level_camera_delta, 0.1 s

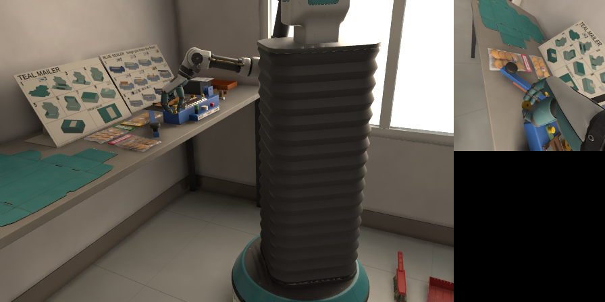R -229 413 1450, 0 100 -1, -96 0 -28, 15, tips 14 32 124, 24 62 125, 6 62 125, -10 43 56, -22 42 51. Base. Camera 1277, -2 38 92, 100 5 0

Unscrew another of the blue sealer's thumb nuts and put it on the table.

R498531495501505500485t501509498i499495499m500497499r500500500l500499501 B500500500
